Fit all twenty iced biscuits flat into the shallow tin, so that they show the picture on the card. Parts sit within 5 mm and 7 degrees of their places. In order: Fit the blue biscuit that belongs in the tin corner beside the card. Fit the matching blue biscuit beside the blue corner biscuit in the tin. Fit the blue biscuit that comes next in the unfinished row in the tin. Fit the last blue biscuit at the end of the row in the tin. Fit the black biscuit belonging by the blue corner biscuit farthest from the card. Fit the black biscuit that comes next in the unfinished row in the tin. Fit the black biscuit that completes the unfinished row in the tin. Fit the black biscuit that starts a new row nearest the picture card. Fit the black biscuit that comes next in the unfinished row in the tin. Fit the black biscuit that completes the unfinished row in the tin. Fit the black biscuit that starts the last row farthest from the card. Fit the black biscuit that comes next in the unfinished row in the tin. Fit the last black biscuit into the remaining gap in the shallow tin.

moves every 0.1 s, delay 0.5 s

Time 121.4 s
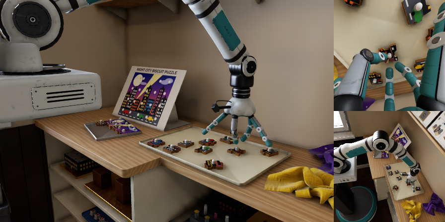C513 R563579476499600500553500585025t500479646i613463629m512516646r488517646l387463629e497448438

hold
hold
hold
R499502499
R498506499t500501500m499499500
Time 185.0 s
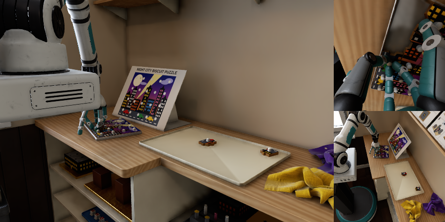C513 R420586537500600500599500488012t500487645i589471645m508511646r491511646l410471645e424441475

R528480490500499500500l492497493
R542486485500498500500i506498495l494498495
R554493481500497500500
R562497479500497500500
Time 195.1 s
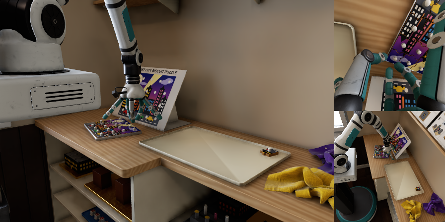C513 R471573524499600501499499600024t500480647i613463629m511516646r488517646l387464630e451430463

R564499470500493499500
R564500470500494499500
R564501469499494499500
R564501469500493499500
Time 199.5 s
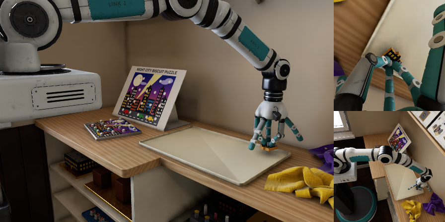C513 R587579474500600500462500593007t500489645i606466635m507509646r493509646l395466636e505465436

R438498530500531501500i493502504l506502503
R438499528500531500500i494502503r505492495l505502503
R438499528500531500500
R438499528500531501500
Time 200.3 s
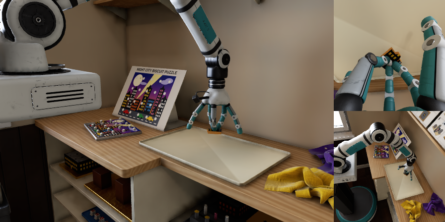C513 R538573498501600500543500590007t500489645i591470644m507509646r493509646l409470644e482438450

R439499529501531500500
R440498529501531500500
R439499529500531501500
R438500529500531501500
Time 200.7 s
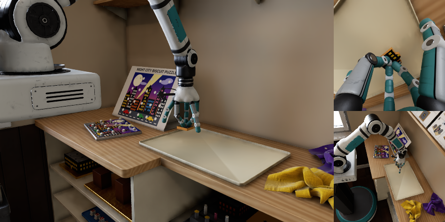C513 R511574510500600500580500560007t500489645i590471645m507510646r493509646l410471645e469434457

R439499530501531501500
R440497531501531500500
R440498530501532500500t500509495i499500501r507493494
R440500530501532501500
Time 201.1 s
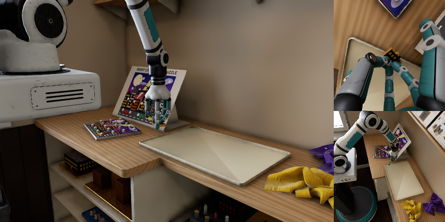C513 R484574523501600500599499517007t500489645i590471645m507510646r493509646l410471645e455433464

R440500530500531501500
R439500530500531501500
R439500528501531500500
R442500525501529500500
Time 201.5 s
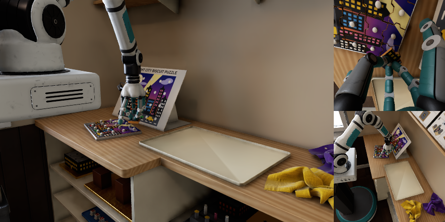C513 R457574537501600500595499470007t500489645i590471645m507510646r493509646l410471645e441436470

R452503521501525501500
R463508516501519501500
R477512509500512500500
R488513503500506500500
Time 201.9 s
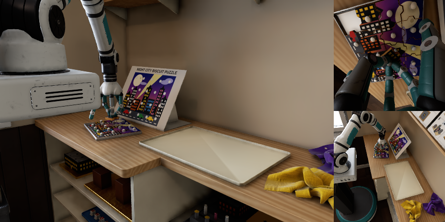C513 R427574552500600500567499426007t500489645i589471645m507510646r493509646l410471645e427443476

R496511500
R499508499
R500504498
hold
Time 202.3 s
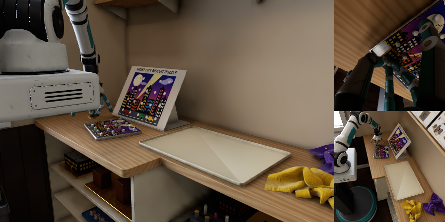C513 R410577559500600500544500410007t500489645i589471645m507510646r493509645l410471645e419452480

R500499498501500500500
hold
hold
R500498499
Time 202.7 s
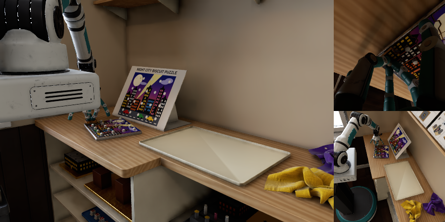C513 R408582560500600499541499409007t500489645i589471645m507510646r493509645l410471645e418455481

Rm495493495r505492495
hold
R501498498
hold
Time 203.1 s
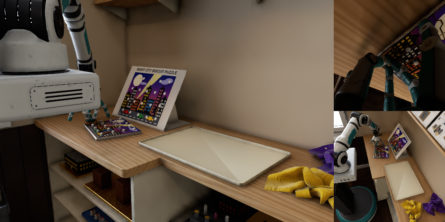C513 R408582560500600500541500409007t500489645i589471645m507510646r493509645l410471645e418454481

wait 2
R500499498500501500500
R499499498500503500500
R499499498500504500500
R499501499
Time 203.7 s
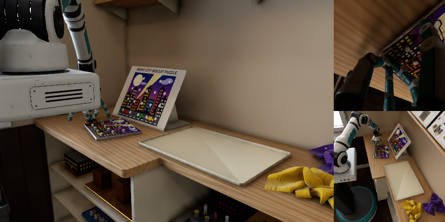C513 R409582559500600500541500409007t500489645i589471645m507509646r493509646l410471645e418454481

R500503499
R500504499
R500504499
R500504498
R500503498
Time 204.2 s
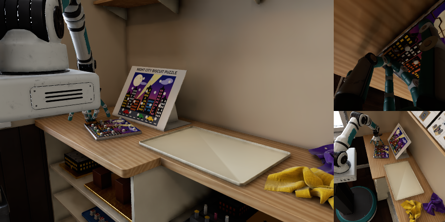C513 R408582559500600500537500407007t500489645i589471645m507509646r493509646l410471645e418454481

hold
hold
R500499499t500508496m495494496r506493496
R500500499t500503498m498497498r503497498
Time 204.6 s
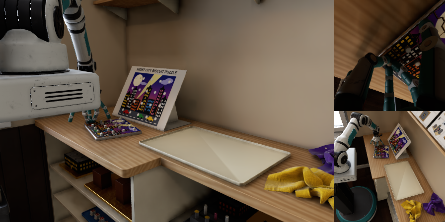C513 R408585559500600500537500407007t500489645i589471645m507509646r493509646l410471645e418456481

Rt500500499m500501500r500500499
Rt500499500r499501500
Rm500501500
R499498498t500499500m501501500r499501500
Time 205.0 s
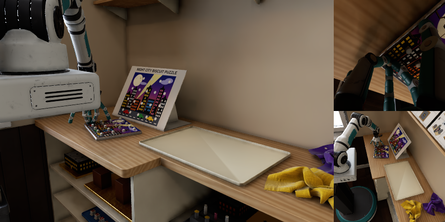C513 R408585559500600500537500407007t500489645i589471645m507509646r493509646l410471645e418457482

R499492499t500498500m501501500r499502500
R500483499t500494500i504499498m503504500r497505500l496499498
R503471497i513496492m503505500r497505500l487496492
R507462494i513496492l484495489
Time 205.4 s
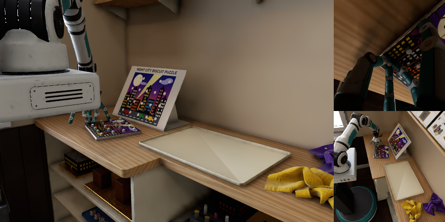C513 R409586559500600500537500407011t500487646i589471645m508511646r492510646l410471645e418457482

R516458489t500498501i513496492l485495489
R527459482t500497501i512496491m502502501r498502501l489496492
R539464475t500494501i510497492m504505501r496505501
R548472469t500492500i505498495m505507500r495507500l495498496
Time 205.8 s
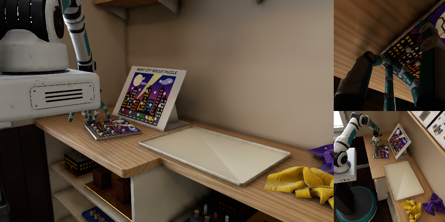C513 R408581559500600500537500407017t500483646i591470645m510513646r490513646l409471644e418452480

R554484466t500490500i504499496m506509500r494509500
R556493465t500489500m507509500r493510500
R557497465t500490500m506509500r493509500
R558498464
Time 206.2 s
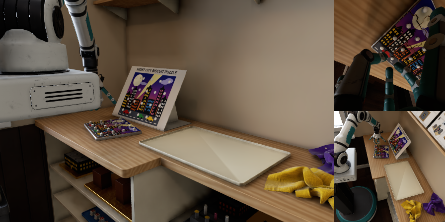C513 R420562552500600501537501407027t500478647i609465633m513517647r487517647l389464631e425436471

R558498465
R558498467
R557500466
R555501465
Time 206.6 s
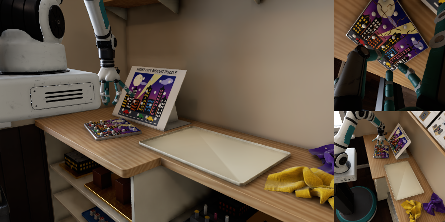C513 R442558540500600501537501407049t500467647i612464630m519526646r481526646l388463630e436426463

R554499467
R552496470
R544498474
R535500479
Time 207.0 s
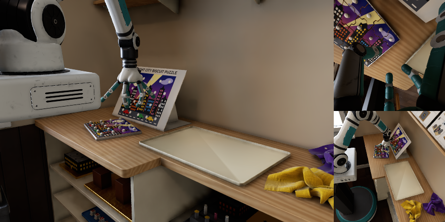C513 R468558525500600500537501407060t500462647i613464629m522531646r477530646l387463629e448422456

R521500486
R510499492
hold
hold
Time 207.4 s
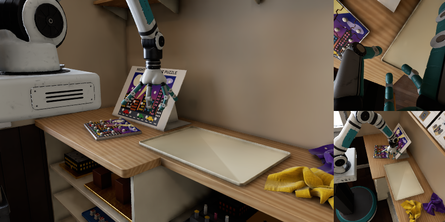C513 R491557512500600500537501407060t500462647i613464629m522531646r477531646l387463629e458421450

hold
hold
hold
R500500499
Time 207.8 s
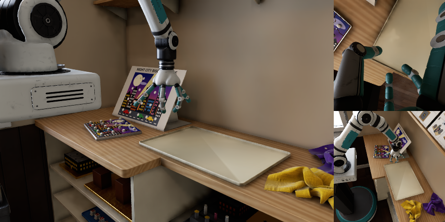C513 R500558507500600500537500407060t500462647i613464629m522531646r477531646l387463629e461421448

hold
hold
R499499498
hold
hold
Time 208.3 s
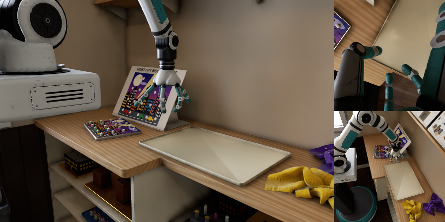C513 R500558507500600500537500407060t500462647i613464629m522531646r477531646l387463629e461421448

hold
hold
hold
hold
hold
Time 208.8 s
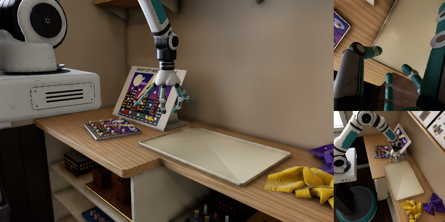C513 R499558507500600500537500407060t500462647i613464629m522531646r477531646l387463629e461421448

hold
hold
hold
hold
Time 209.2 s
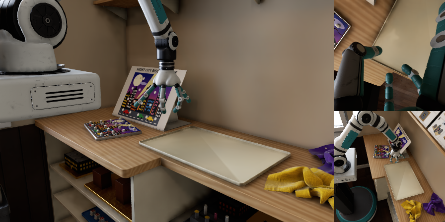C513 R499558507500600500537500407060t500462647i613464629m522531646r477531646l387463629e461421448

hold
hold
hold
hold
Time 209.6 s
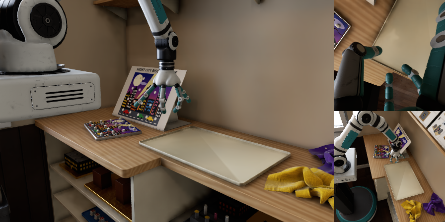C513 R499558507500600500537500407060t500462647i613464629m522531646r477531646l387463629e461421448

done
